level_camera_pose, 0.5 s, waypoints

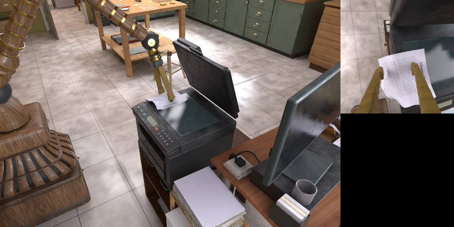R -45 736 1214, 23 97 -9, 47 -19 -86, 109. Camera 1585, -2 59 81, 100 3 0
R489684553523597491547481414109

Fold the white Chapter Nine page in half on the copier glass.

R488686553516598490554483417108
